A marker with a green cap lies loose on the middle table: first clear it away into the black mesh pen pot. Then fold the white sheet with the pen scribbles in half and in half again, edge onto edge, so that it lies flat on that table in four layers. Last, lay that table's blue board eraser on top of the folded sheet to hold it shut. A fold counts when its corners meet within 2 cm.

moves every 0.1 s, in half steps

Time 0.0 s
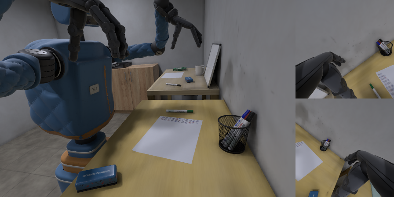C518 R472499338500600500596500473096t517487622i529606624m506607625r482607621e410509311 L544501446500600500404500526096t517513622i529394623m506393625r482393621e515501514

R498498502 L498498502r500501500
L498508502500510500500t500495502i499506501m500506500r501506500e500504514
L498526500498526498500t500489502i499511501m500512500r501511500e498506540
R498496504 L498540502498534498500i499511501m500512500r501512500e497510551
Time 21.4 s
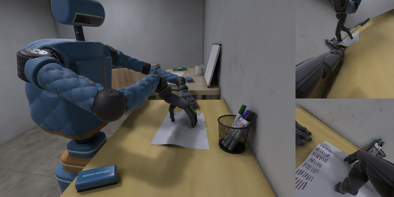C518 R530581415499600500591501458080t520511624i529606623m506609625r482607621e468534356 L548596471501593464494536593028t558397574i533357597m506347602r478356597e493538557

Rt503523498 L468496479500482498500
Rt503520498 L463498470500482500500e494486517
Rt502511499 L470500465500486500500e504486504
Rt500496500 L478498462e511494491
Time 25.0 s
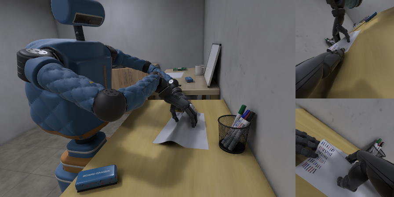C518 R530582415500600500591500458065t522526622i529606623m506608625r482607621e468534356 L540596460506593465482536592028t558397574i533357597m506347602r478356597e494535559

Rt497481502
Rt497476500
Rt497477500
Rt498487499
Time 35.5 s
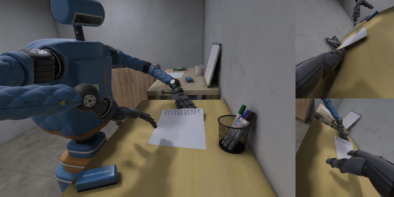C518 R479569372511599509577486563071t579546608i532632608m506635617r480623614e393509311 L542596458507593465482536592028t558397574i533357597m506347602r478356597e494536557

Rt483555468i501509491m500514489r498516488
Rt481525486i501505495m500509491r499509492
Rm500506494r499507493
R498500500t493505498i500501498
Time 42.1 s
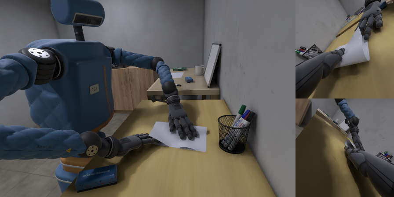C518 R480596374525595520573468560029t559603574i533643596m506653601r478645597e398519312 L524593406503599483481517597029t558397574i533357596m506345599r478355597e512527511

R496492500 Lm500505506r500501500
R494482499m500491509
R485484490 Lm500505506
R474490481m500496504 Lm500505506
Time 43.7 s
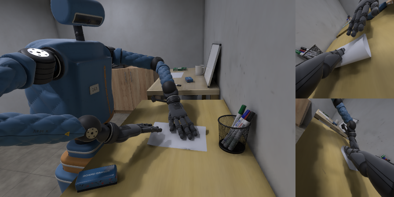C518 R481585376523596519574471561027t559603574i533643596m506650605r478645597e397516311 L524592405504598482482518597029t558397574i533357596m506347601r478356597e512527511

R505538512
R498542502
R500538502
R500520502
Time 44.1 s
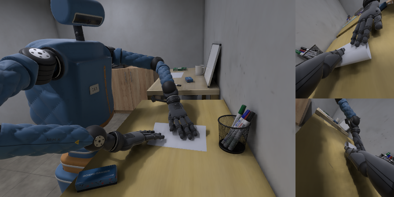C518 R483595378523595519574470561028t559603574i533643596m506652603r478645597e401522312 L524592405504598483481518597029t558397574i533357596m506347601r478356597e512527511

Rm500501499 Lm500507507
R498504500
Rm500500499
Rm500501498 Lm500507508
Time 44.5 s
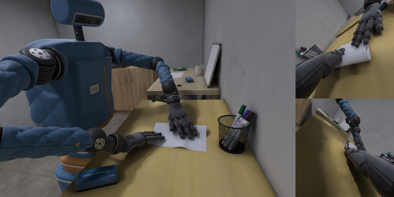C518 R483596378524595519573469560029t559603574i533643596m506654600r478645597e401522312 L524592405503598483481518597029t558397574i533357596m506347601r478356597e512527511

Rm500500499 L499500506504500502500
Ri500499500m500500499 L497482506
Rm500500499 L497464510504502502500
Rm500499500 L495460529498504500500
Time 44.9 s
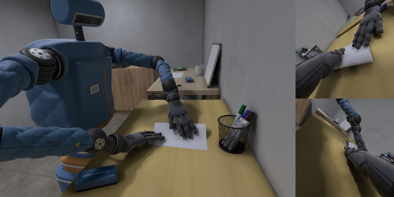C518 R483596378524595519573469560029t559603574i533643596m506654600r478645597e401522312 L524589406503599484482516597026t558397574i533357596m506353608r478356597e513524512

Rm500499499 L496466553494506499500m500496496
R496500502i500500501m500499499 L495478581490508499500m500494494
Rm500501497 L496492591488510499500m500495494e488484594
Rm500501497 L495514567490508499500e489494562
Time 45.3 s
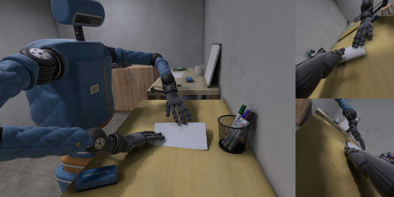C518 R483596378524595519574469560029t559603574i533643596m506654600r478645597e400522312 L523584422503597476488524596028t558397574i533357596m506348603r478356597e512521530

Rm500503493 L497530532e492508523
Rm500504492 L497536510
Rm500501497 L498534504500500500500
Rm500498503r500499501 L498536502
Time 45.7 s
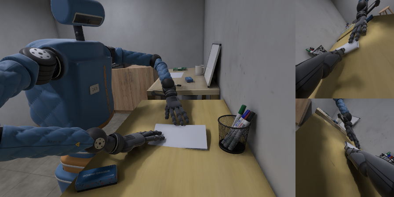C518 R483596378523595519574470560031t559603574i533644596m506657594r478645596e401522312 L523592426503597474489526596028t558397574i533357596m506347601r478356597e510524533

Ri500498501m500498504 L498530500
Rm500498504 L496516498
Rm500497504r500499502 L496506500r500501501
Ri500498502 Li500501501m500502503
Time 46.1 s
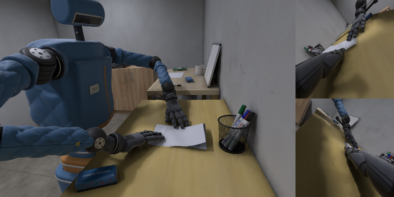C518 R483596378523595519574470560029t559603574i533643595m506655599r478645596e401522312 L523595426503596473489527596030t558397574i533356596m506345599r478356597e510527532

Rr500498502 Lm500503504
Rm500498503r500499500 Li500502501
Ri500499502m500498503r500499500 Li500502502m500504504
Rr500498501 Lm500504505
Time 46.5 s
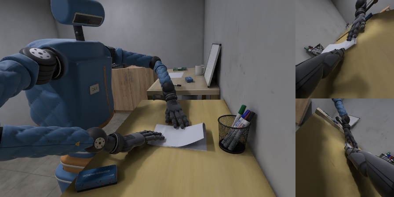C518 R483596378524595519574470560029t559603574i533643596m506654600r478644596e400522312 L523595426503596472489528595029t558397574i533357596m506346599r478357597e510527532

Rm500497503 Lr500500501
Rm500497504 Lm500504505
Ri500499502r500499502 Lm500505505r500501502
Rm500497504 Lm500505506r500499500
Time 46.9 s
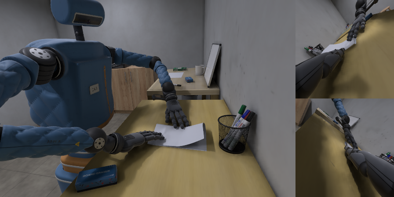C518 R483596378524595519574469560029t559603574i533643596m506654600r478643597e400522312 L523595426503596472489528595029t558397574i533357596m506346600r478356597e510527532

hold
Rm500497503 Lm500505506r500499499
Ri500499501r500500501
Ri500499500m500496503 Lm500506506
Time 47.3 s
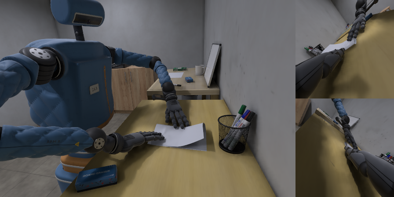C518 R483596378524595519574469560028t559603574i533642597m506654601r478644598e400522312 L523595426503596472489528595029t558397574i533357596m506346600r478355597e510527532

Ri500499500
Ri500500499r500501498
Ri500500498m500497504r500502497 Lm500506507
Ri500501498
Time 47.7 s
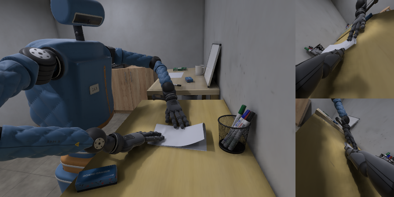C518 R483596378524595520574469560028t559603574i533642598m506653601r478644598e400522312 L523595425503596472489528595029t558397574i533358597m506346600r478355597e510527532

Ri500501497r500501498
Ri500500498 Lm500507507
Ri500500498r500502497
Ri500501496r500503496 Lm500507507
Ri500502495m500498503r500503495
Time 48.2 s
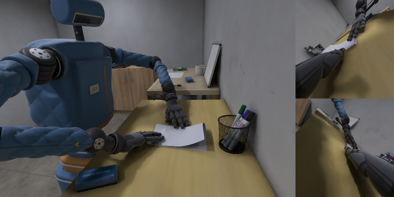C518 R483596378524595520574469560028t559603574i533642597m506653601r478644598e400522312 L523595425503596472489528595028t558397574i533358597m506347600r478355597e510527532

Ri500502495r500502495 Lm500507508
Ri500500501r500502495
Ri500500502m500496504r500501498
Rr500499502
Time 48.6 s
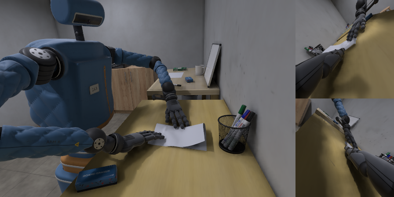C518 R483596378524595519574469560029t559603574i533643595m506654600r478646594e400522312 L523595425503596472489528595028t558397574i533358597m506347601r478355597e510527532

Ri500499501
Rm500495505 Lm500508508
Li500499500
hold
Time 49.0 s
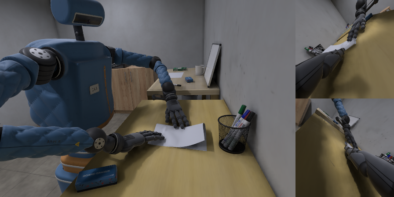C518 R483596378524595519574469560028t559603574i533643596m506654600r478644597e400522312 L523595425503596472490528595029t558397574i533357596m506347601r478355597e510527532

hold
R498480502m500495506
R500462504 Li500500499
R520458518m500499501 Li500499499
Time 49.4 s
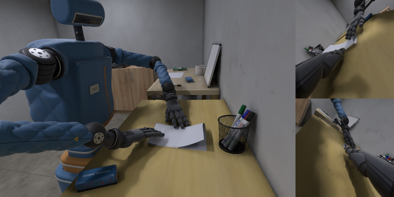C518 R484591379523596518574470560026t559603574i533642596m506649606r478644597e400520312 L523595425503596472490528595029t558397574i533357596m506347601r478355597e510527532

R540468534m500503497 Li500501500
R555486544m500504496 Li500501501
R557502544
R538520532
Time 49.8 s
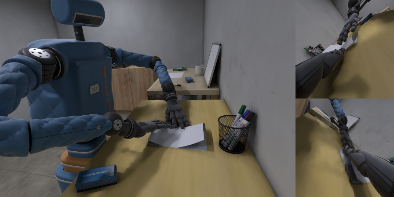C518 R495590387522596519574471560028t559603574i533642596m506653602r478644597e411526314 L523595425503596472490528595028t558397574i533357596m506347601r478355597e510527532

R516532514 L496504504m500508509
R505534506 L497488506
R500528502 L499474510
R498514502 L516474522500500500500m500506506
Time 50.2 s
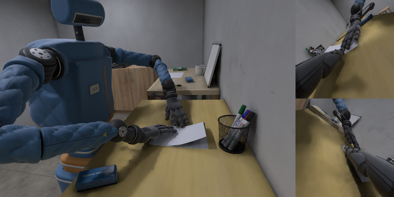C518 R497596389524595519574470560029t559603574i533643595m506655599r478645596e414532316 L524592427503596473490527596025t558397574i533357597m506354609r478355597e510525534

Rm500498502 L536482534494500501500m500500499
Rm500497503 L552492531492500499500m500495495e492506519
Ri500499502 L558502516494500499500m500493493
Rm500496504 L559508510494500501500m500495495
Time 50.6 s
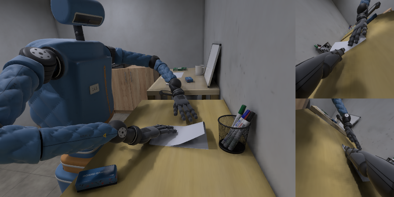C518 R497596389524595519574469560030t559603574i533644595m506655599r478645596e414532316 L536591432503595468490532594028t558397574i533357597m506348603r478355597e508526537

Rr500499502 L569510491494500499500m500498497
Ri500498502m500496505 L576514474494500499500
Ri500498502m500496505 L559518468
Rm500495506 L533518470498500498500
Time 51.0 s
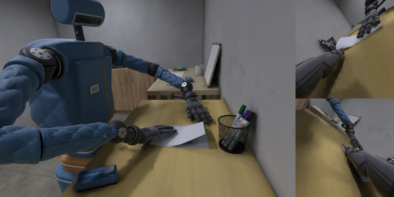C518 R497596389524595520573469560029t559603574i533643596m506654600r478645597e414532316 L550595427503593464490536593028t558397574i533357597m506348602r478355597e507538528

Ri500498502r500498502 L514510480
Ri500498502r500498501
Rm500495506r500499500
Rr500499501
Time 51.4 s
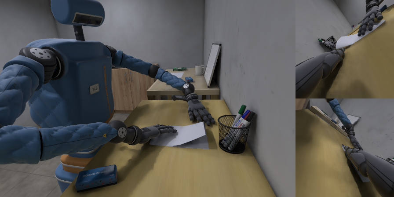C518 R497596389525595520573468560029t559603574i533642596m506654600r478644597e414532316 L552596425503593464490536593028t558397574i533357597m506347601r478355597e506540524

R496506498i500499502 L496496500
L487498495500494500500
L477500488500490500500
Rm500494506 L480500480e507488493
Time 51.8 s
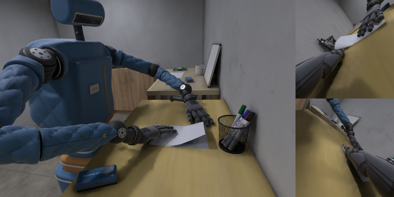C518 R497596389525595520573468560029t559603574i533643597m506654600r478644597e413532316 L549597423505593464486536592028t558397574i533357597m506347601r478355597e507538525

Ri500499501 L487498475
Rm500494507r500499500 L491496473
Rr501500500 L491494473
L493494473
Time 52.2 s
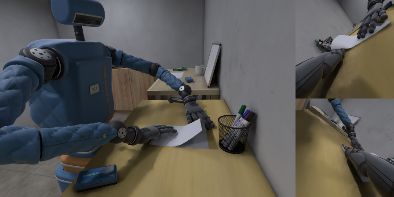C518 R497596389525595520573468560029t559603574i533643597m506654601r478644597e413532316 L547596417505593464486536592028t558397574i533357597m506347601r478355597e508537521

L493496473
L494496485
Rm500493507
Ri500498501
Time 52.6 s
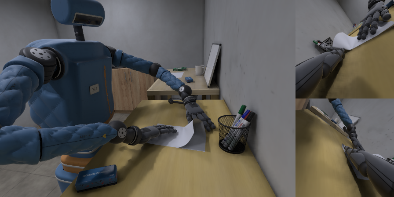C518 R497596389525595520573468560029t559603574i533643597m506654601r478644597e413532316 L546596413505593464486536592028t558397574i533357597m506347601r478355597e509536518

hold
Ri500499500
Rm500493507 Lt501500499
hold
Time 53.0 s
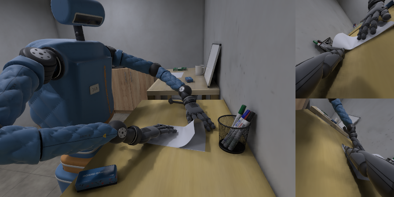C518 R497596389525595520573468560028t559603574i533642596m506653601r478644597e413532316 L546596414505593464486536592028t558397574i533357597m506347601r478355597e509536518

Ri500499501 L498488500500502500500
Rm500493508 L498468498502508500500
Ri500499502 L498452498504512500500
L494448503506514499500t500500501e513464495
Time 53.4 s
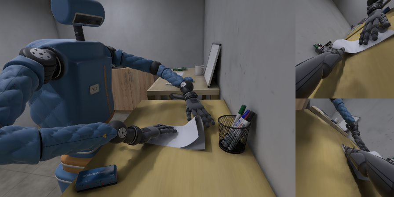C518 R497596389525595520573468560028t559603574i533642597m506653601r478644597e413532316 L546589413503594466492534594028t558397573i533357597m506347601r478355597e510534517

Ri500500501m500492508 L491450507508514501500e514460497
L487452509510512501500e512464499
L483454512512514501500
L477458515512514499500
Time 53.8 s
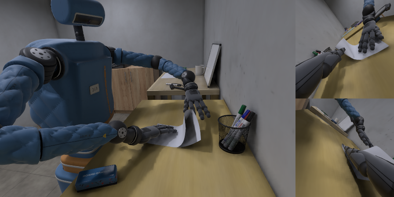C518 R497596389525595520573468560028t559603574i533642597m506653601r478644597e414532316 L543579416499596474502526596028t559397574i533357597m506347601r478355596e513525518

L471462515512512499500
L468468518510510501500
L471476515506506501500
L483490510504502500500
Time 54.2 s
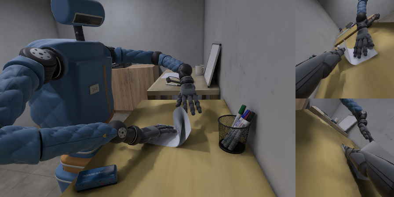C518 R497596389525595520573468560028t559603574i533642597m506653601r478644597e414532316 L537574419498598480508520598028t559397574i533357597m506347601r478355596e514518521

hold
Ri500500499m500492509
hold
hold
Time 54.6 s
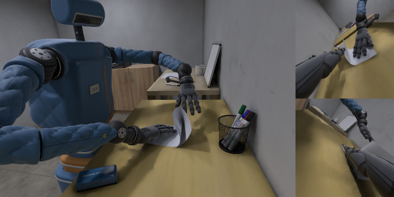C518 R497596389525595520573468560028t559603574i533642596m506653601r478644597e413532316 L537574419498598481508519598028t559397574i533357597m506347601r478355596e514517521

hold
hold
L479494510
L458494519e499484526
